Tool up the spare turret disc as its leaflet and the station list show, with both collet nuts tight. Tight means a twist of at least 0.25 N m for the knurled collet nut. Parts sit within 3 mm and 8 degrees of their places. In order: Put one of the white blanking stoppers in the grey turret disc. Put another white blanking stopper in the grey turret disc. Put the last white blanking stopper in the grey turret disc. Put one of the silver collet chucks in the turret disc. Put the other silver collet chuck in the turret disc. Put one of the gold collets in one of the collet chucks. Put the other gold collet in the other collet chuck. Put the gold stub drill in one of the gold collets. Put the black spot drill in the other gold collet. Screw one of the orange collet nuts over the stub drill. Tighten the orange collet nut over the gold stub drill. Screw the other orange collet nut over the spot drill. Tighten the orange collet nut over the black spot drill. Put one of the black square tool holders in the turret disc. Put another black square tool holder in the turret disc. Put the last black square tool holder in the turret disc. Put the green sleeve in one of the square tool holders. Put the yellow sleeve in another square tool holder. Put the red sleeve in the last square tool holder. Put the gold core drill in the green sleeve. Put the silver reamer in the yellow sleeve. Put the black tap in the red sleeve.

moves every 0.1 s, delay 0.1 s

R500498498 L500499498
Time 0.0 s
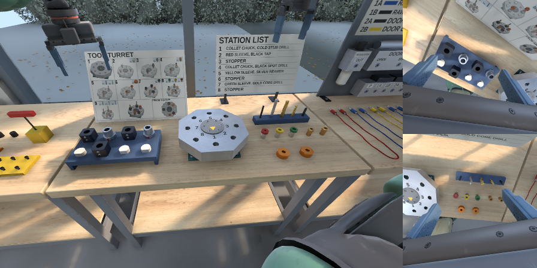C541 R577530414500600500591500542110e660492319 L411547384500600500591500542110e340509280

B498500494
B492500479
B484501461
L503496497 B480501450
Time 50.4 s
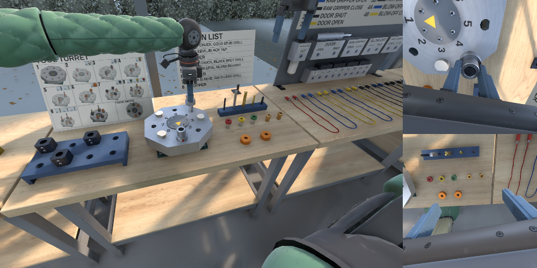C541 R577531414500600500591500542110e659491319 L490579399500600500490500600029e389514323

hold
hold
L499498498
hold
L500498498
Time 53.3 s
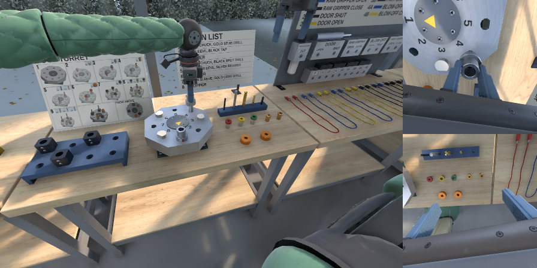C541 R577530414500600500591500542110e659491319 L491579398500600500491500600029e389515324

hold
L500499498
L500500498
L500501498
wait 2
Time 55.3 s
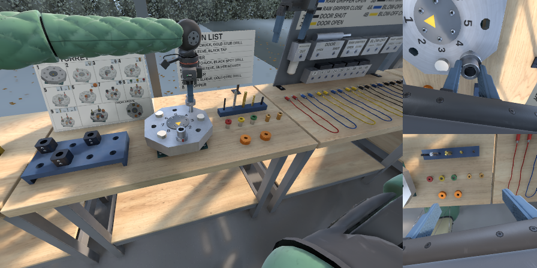C541 R577530414500600500591500542110e659491319 L491579399501600500491500600029e388515324

L501501500
L501501499
L502500499
L501500498
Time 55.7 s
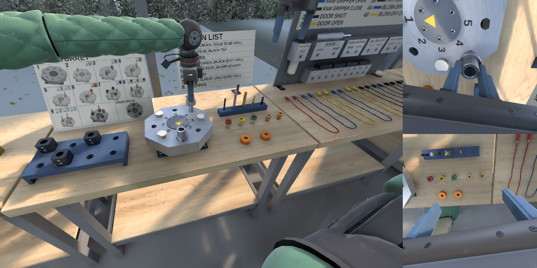C541 R577530414500600500591500542110e659491319 L491579399500600500491500600029e389515324

hold
L500500497
L500500496
L500500495
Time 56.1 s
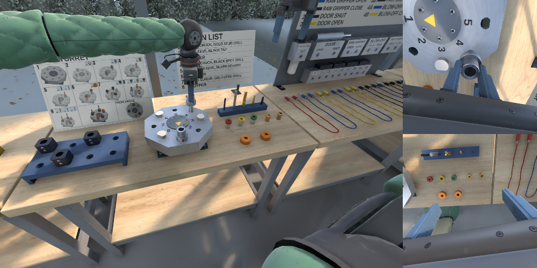C541 R577531414500600500591500542110e660491319 L491579399500600500491500600029e389515324

L499500495
L498501496
L498501495
L497501495
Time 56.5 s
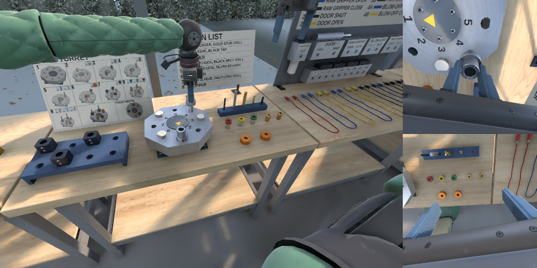C541 R577531414500600500591500542110e659491319 L491579398501600502491498600029e388515323

L497500496
L497501497
L499501498
hold
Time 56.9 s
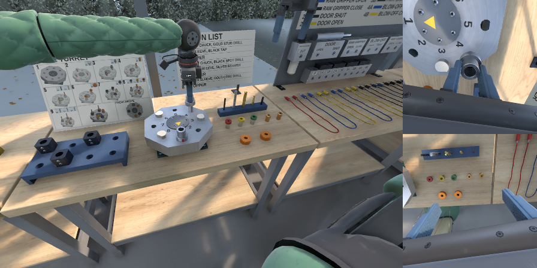C541 R577530413500600500591500542110e660491319 L490579398501600502491498600029e387515323

L500501499
L500500500
L500500499
L500501497
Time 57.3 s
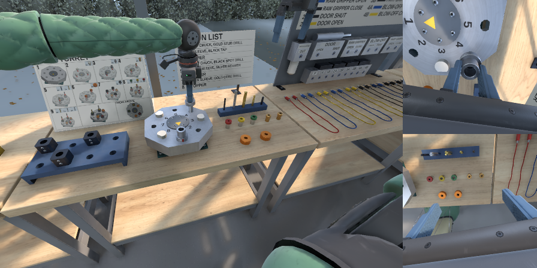C541 R577530414500600500591500542110e659491319 L490579399500600500491500600029e388516323

hold
hold
L500500498
hold
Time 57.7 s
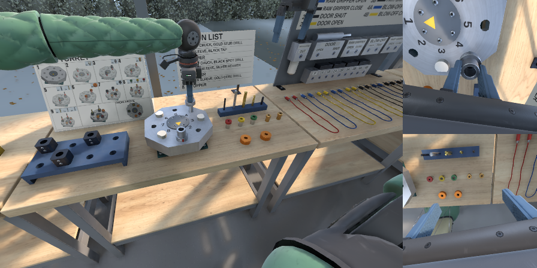C541 R577530414500600500591500542110e659491319 L490579398500600501491499600029e388515323

L501500500
L501501501
hold
L502500501
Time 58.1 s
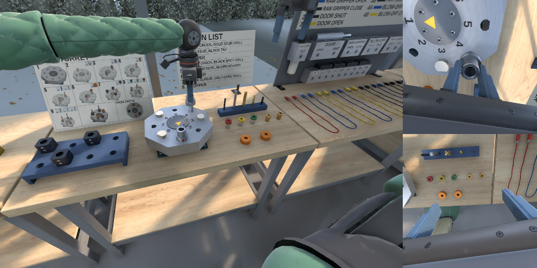C541 R577530414500600500591500542110e660491319 L490579399500600499491501600029e389516324

hold
L501500502
L500500502
L501500501
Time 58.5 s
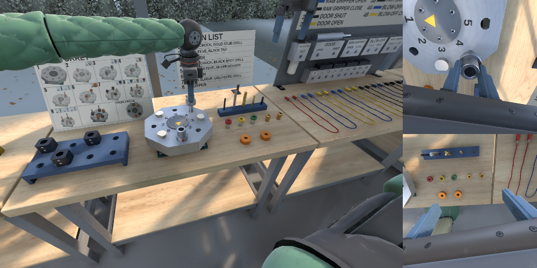C541 R577530414500600500591500542110e659491319 L491579399500600498491502600029e389516325

hold
L501500500
L501500499
hold
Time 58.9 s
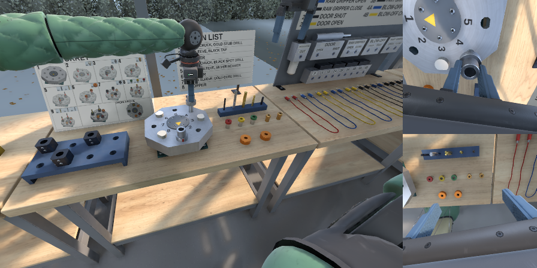C541 R577530414500600500591500542110e659491319 L491579399500600498491502600029e390516325

L500500498
L500500497
L500500496
L499500498
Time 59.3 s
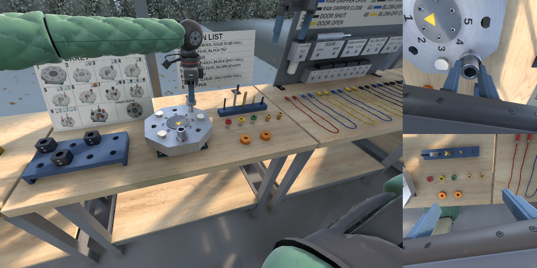C541 R577531414500600500591500542110e659491319 L492579399500600500491500600029e389516324

L499500499
hold
hold
L499500499500499500500
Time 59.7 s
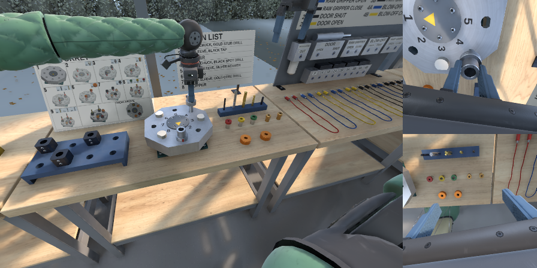C541 R577530414500600500591500542110e659491319 L491579399500600500491500600029e389516324

hold
L499500497
L498500495
L497500495
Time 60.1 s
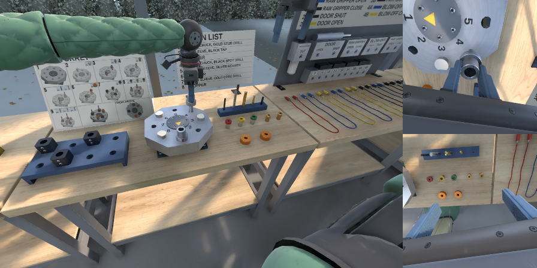C541 R577531414500600500591500542110e659491319 L491579399500600501490499600029e389516324

L497501495
L497501494
L497500494
hold
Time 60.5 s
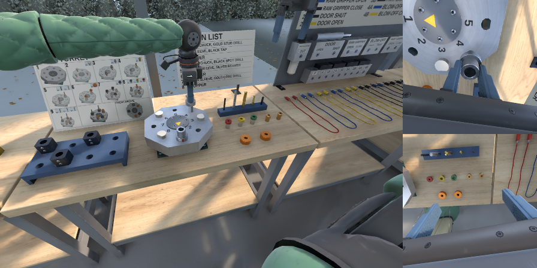C541 R577530414500600500591500542110e659491319 L491579398500600502490498599029e387516323

L499501497
hold
hold
L499500497
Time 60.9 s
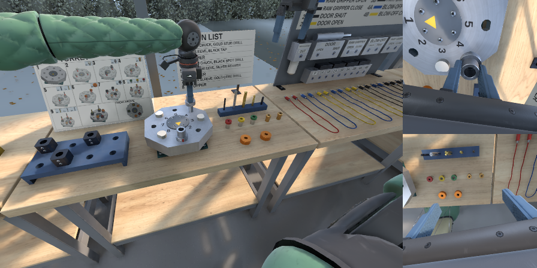C541 R577530414500600500591500542110e659491319 L490579398500600502490498599029e387516323

L498500498
L498501499
hold
hold
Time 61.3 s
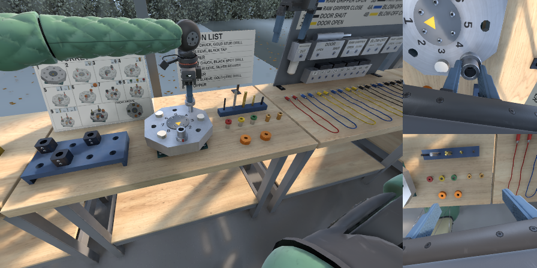C541 R577530414500600500591500542110e659491319 L490579398501600501490499600029e387516323

hold
L500500498
hold
L500501498
hold
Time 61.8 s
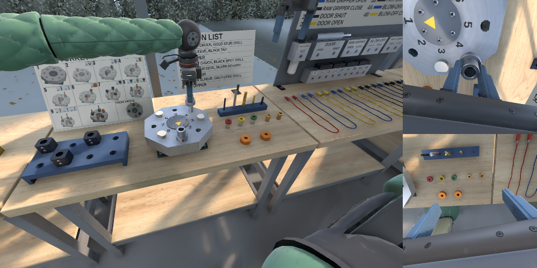C541 R577530414500600500591500542110e659491319 L490580399500600500490500600029e388516324

L500500499
L500500500
L500501501
hold
L501500501
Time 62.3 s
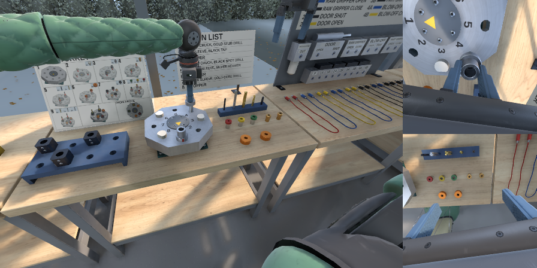C541 R577530414500600500591500542110e660491319 L490580399500600499490501600029e388516324

L501500502
L502500502
L501500502
L501500502
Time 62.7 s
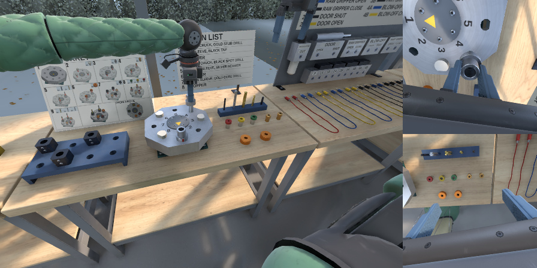C541 R577530414500600500591500542110e659491319 L491580399500600498490502599029e389517325

L501500502
L501500501
L500500500
L500500499
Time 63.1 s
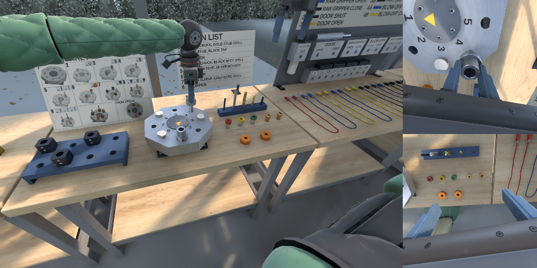C541 R577530414500600500591500542110e659491319 L491580399500600498490502599029e390517325

hold
L500500498
L500500498
L500500498
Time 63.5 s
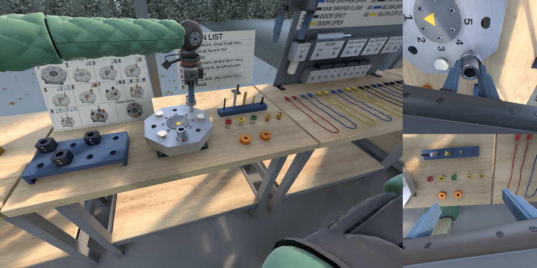C541 R577530414500600500591500542110e659491319 L491580399500600500490500600029e389516325

L499500499
hold
hold
hold
hold
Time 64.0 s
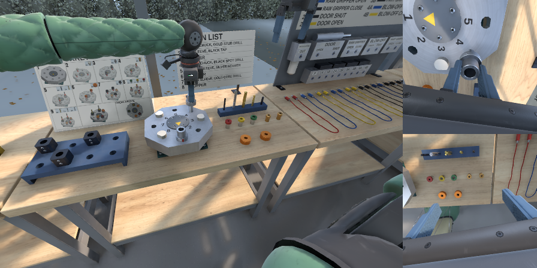C541 R577530414500600500591500542110e659491319 L491580399500600500490500600029e389517324

L499500497
L498500496
hold
L497500496499499500500
L496501496
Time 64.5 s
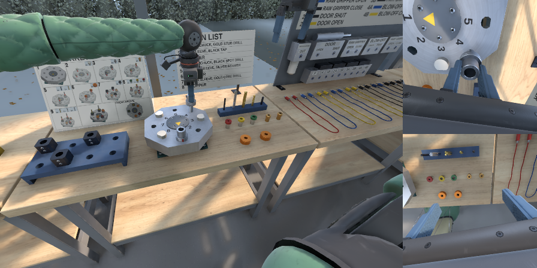C541 R577531414500600500591500542110e659491319 L491580399501600501490499600029e388516324

L496500496
hold
L499501497
L500501498498501501500
